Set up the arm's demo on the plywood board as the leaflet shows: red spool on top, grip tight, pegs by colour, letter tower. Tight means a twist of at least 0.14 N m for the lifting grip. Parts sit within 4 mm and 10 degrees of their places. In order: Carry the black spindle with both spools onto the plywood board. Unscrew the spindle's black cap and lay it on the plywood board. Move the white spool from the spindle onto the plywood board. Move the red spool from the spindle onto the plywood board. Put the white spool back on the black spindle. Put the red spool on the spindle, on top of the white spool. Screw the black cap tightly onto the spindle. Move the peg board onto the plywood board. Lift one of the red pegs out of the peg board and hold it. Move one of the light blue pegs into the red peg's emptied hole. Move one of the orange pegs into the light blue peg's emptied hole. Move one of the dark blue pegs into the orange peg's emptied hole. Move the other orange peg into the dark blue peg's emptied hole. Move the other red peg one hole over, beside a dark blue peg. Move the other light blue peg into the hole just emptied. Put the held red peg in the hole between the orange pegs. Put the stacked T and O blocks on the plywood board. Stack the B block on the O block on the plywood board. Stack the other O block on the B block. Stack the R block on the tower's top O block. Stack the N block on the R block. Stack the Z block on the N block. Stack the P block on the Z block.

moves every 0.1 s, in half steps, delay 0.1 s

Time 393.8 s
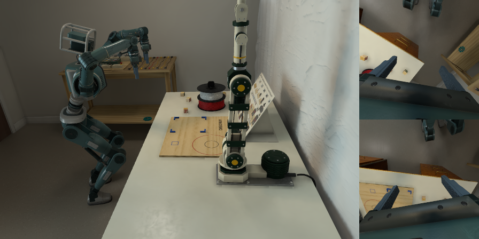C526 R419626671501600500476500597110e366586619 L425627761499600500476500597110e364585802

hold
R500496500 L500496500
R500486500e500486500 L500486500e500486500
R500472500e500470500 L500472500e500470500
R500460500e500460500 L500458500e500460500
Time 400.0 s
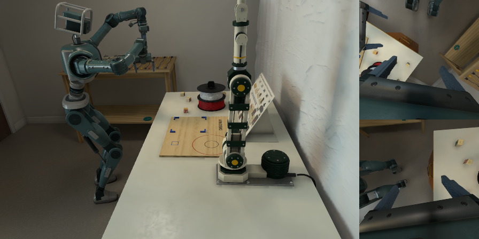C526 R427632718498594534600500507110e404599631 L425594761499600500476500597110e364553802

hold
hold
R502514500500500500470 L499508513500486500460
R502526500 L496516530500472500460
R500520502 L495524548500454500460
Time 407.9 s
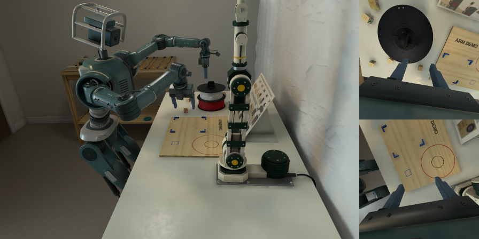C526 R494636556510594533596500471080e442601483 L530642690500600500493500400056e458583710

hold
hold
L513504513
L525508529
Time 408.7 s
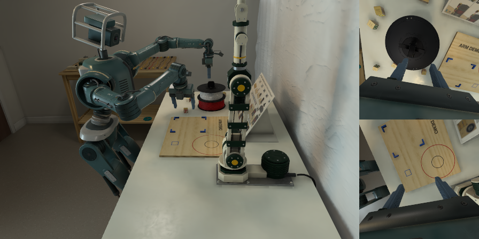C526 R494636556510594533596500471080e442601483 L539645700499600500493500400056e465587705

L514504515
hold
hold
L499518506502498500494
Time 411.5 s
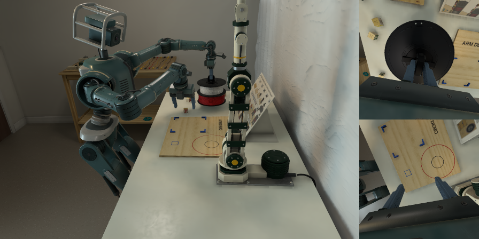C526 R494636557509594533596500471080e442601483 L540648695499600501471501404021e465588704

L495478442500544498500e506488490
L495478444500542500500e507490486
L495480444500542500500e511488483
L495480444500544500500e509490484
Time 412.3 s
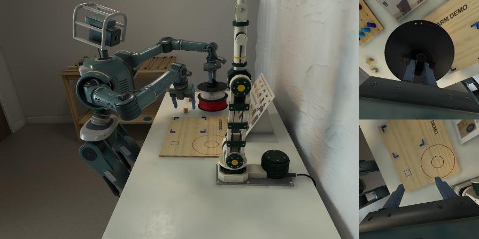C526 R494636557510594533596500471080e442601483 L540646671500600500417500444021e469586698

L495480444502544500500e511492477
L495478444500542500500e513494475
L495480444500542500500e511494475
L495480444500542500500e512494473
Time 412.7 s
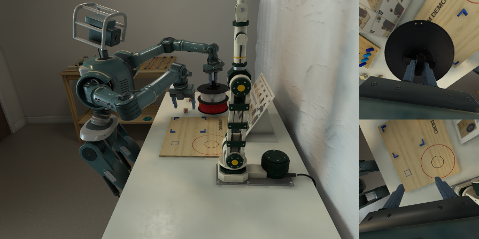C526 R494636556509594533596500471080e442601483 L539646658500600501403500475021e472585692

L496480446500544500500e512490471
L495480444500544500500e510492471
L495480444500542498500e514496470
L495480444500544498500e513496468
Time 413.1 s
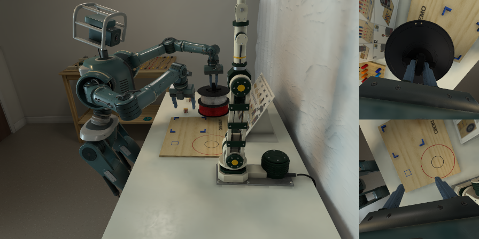C526 R494636556510594533596500471080e442601483 L539645644500600500401500513021e475585686

L494480446502544500500e511494467
L494480446502542500500e510494465
L496480446500542500500e510496463
L495480444500542500500e508496463
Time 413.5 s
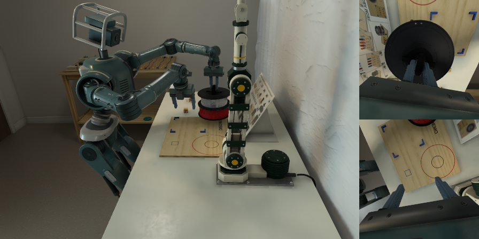C526 R494636556509594533596500471080e442601483 L538644632499600500411499545021e478585679

L493480444500542500500e508496463
L496482446502544498500e509496459
L496482446500544498500e509498459
L496480446500544500500e506496455
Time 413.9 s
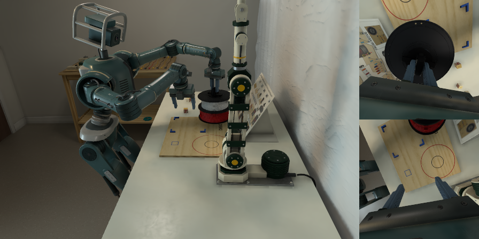C526 R494636556509594533596500471080e442601483 L538644622500600500428500570021e480586670

L493480444502542500500e506498454
L494480446502542500500e504502454
L496480448500542500500e501498452
L497482458500532498500e500496463
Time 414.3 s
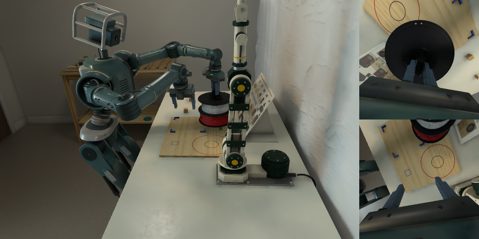C526 R494636556509594533596500471080e442601483 L537643610499600501455499589021e481587660

L495482470500522498500e499496476
L497482488502512500500e497498486
L497482497e496494493
Le497492497
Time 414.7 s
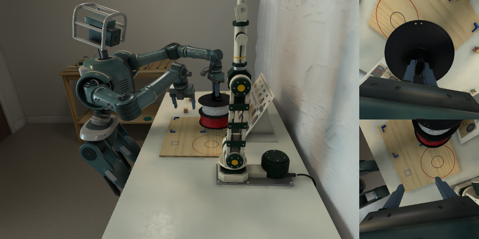C526 R494636556510594533596500471080e442601483 L537643606500600501465499594021e482588656

hold
hold
L498482500500500498500
B499498495
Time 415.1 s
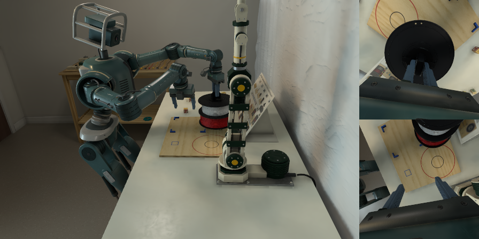C526 R494636556510594533596500471080e442601483 L537643605500600501465499594021e482588656

B496494481
B492488463
B489483450
B488482446
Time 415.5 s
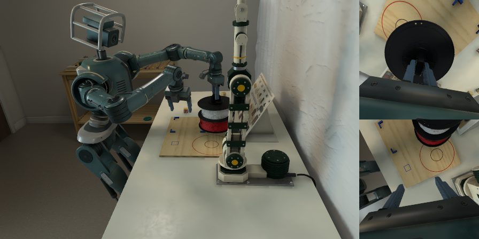C526 R484636538513594531592500460080e426601474 L532643582500600501477499597021e483588642

B489484452
B493489466
B497495485
hold
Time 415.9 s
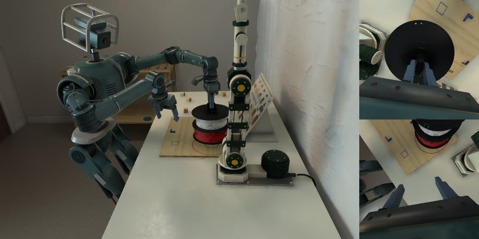C526 R474636526516594530588500452080e408601466 L526643565500600500485500599021e483588627

hold
hold
hold
hold
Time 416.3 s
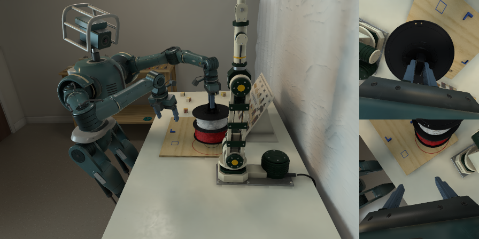C526 R475636527516594530588500453080e408601466 L527643567500600501485499599021e483588627

hold
hold
L496502499
L493520497
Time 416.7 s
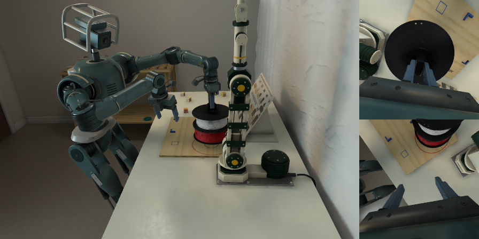C526 R475636527516594530588500453080e408601466 L527644566500600501485499599021e483588627

L493530497
L495524497
L496518499
L496514499
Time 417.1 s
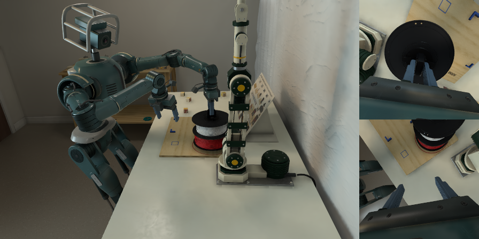C526 R475636527516594530588500453080e408601466 L526654566500600501485499599021e484592628

L498508500
L498504500
L498500500
L496504501
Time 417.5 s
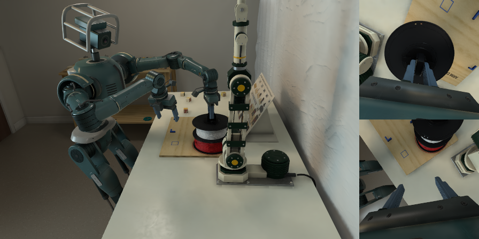C526 R475636527516594530588500453080e408601466 L526657566500600500484500599021e484594628

L498504500
hold
hold
L498514500
L498522500
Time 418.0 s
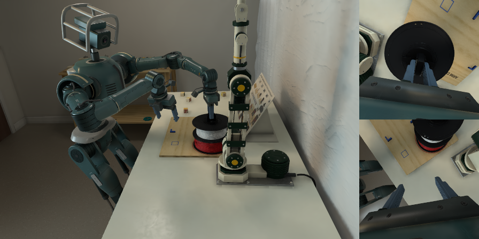C526 R474636527516594530588500453080e408601466 L526657566500600500484500599021e484594628

L498532500
L498538500500500500500
L498540500
L498540500500498500500
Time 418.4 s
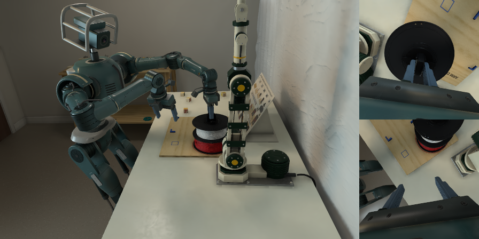C526 R474636527516594530588500453080e408601466 L526657566501600500484500599021e484595628

L498540500500486500500
L498540500500472502500
L498540498500456502500
L497540497500442500500
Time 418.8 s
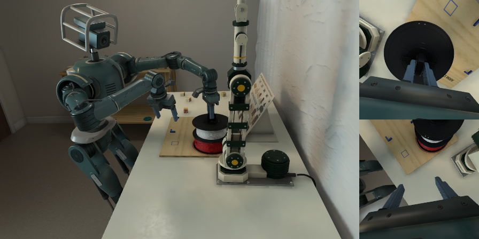C526 R474636527516594530588500453080e408601466 L526657566500600500465500594021e484595627

L498538498500438498500
L498538498500436500500
L500536498498428500500
L498532498498422500500
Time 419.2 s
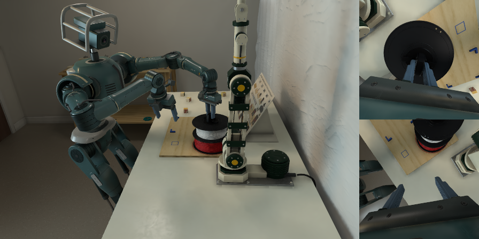C526 R474636527516594530588500453080e408601466 L526657566500600500420500560021e484594627

L498528498498416500500
L497524497498414500500e500502502
L498520498498412500500e502498498
L498516498498412500500
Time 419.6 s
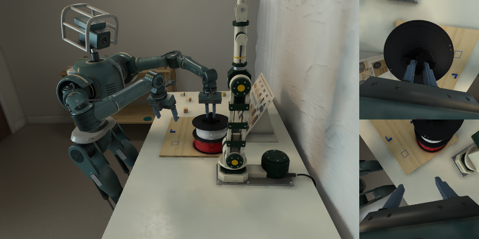C526 R474636527516594530588500453080e408601466 L526657566500600501400500499021e484593627

L498512498498410500500
L497510497498410500500
L495508497498406500500
L496508499498400498500
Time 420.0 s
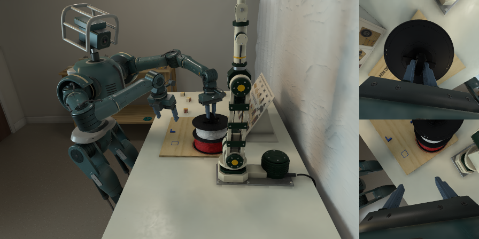C526 R474636527516594530588500453080e408601466 L526657566501600501425501434021e483592627

L496510499498398498500e502496500
L498510498496398501500e501494496
L497510497496398501500e500496498
L497510497498398500500e499498496
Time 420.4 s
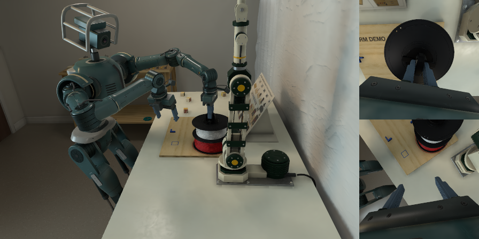C526 R474636527516594530588500453080e408601466 L526657566501600501483501401021e483590626

L497510497498398500500e498496498
L497510497496398499500e500494500
L497510497498398498500e499494496
L497510497498398500500e497494497
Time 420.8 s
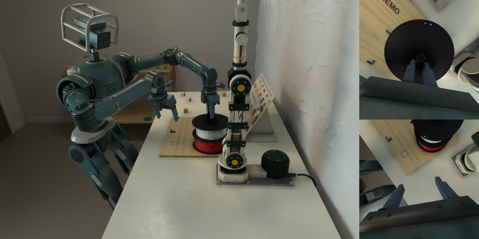C526 R474636527516594530588500453080e408601466 L526657566501600501556500417021e482588626

L497510497498398500500e497492495
L497510497498400500500e497494495
L498510498498400498500e499494496
L498510498498406498500e499494496
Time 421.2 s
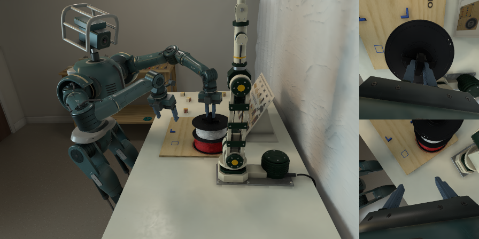C526 R474636527516594530588500453080e408601466 L526657566501600501599499488021e481586624

L500510498496420501500e499494496
L500510498498438500500e499498496
L498510498498456500500e501500496
L498510498498474500500e502500498
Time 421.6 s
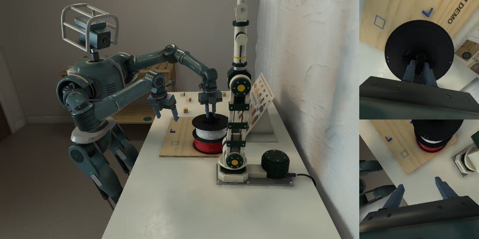C526 R474636527516594530588500453080e408601466 L526657566500600500596500529021e481584624

L498510498500488500500e503504497
Le504506499
L498510498498498500500
hold
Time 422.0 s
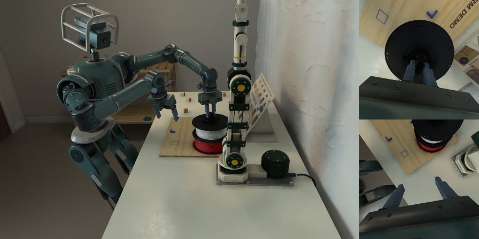C526 R474636527516594530588500453080e408601466 L526657566501600501595499532021e481584624

hold
L500518498498500500540
L500512498498500500540
L498508498498500500540
L497502497500500500540
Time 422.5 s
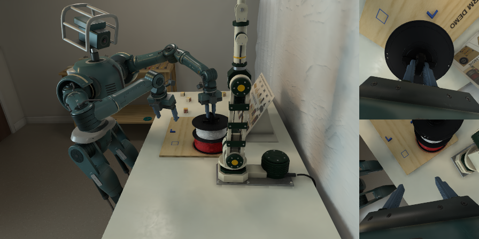C526 R474636527516594530588500453080e408601466 L526657566501600500595499532021e481584624

L500496498500500500537
L500494500498502500500
L500498502498512500500
L500500500500528500500
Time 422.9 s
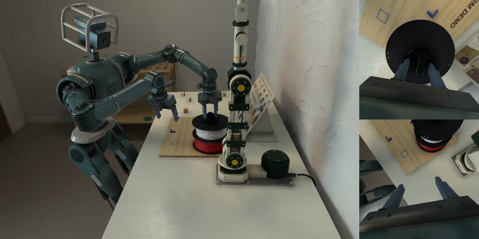C526 R474636527516594530588500453080e408601466 L525656566500600500596500529061e481584625

L500500500502548500500
L500500500502566500500e500502500
L500502500500582500500
L500500500500596500500
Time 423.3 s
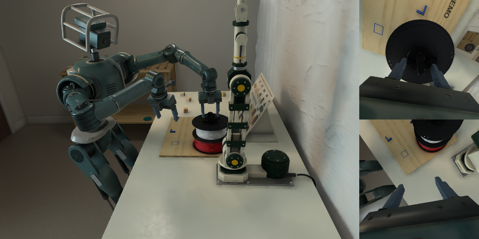C526 R474636527516594530588500453080e408601466 L525656566500600500599500489062e481585625

L500500502502602500500
L500500500502604500500
L500502500502604500500
L500502500502604500500
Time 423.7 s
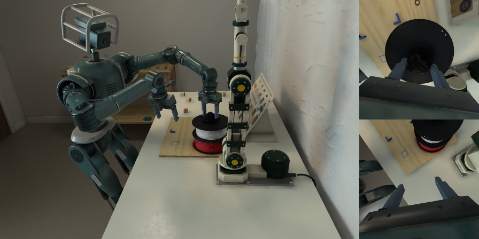C526 R474636527516594530588500453080e408601466 L525656566500600500563500422062e482587626

L500500500500602500500
L500500500500602500500
L500500500502602500500
L500500498502604500500e500502498
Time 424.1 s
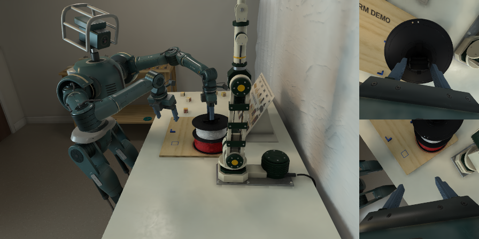C526 R474636527516594530588500453080e408601466 L525656566500600500490500401062e483589627

L500500500500604500500
L500500500500604500500
L500502500502602500500
L500500500502602500500
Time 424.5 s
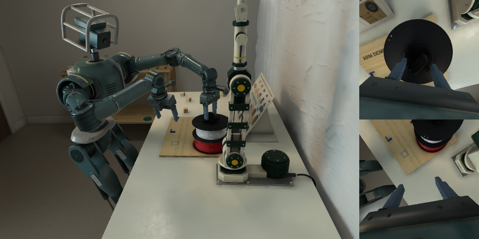C526 R474636527516594530588500453080e408601466 L525656566500600500422500438062e483591627

L500500500500602500500
L500500500500604500500
L500500500502604500500
L502500500502602500500
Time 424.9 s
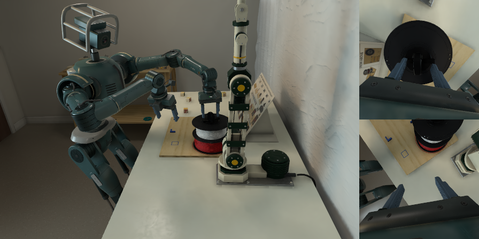C526 R474636527516594530588500453080e408601466 L525656566500600500403500522062e484593628

L500500500500602500500
L500500500500604500500
L500500500502604500500
L500500500502604500500e500500498
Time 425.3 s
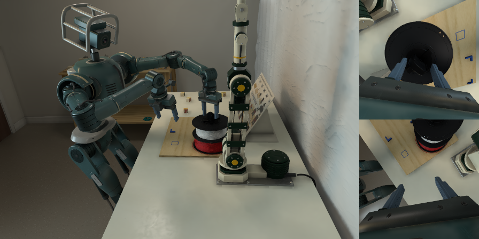C526 R474636527516594530588500453080e408601466 L525656566500600500447500585062e484594628

L500500500502602500500
L500500500502604500500
L500500500502602500500
L500500500500596500500
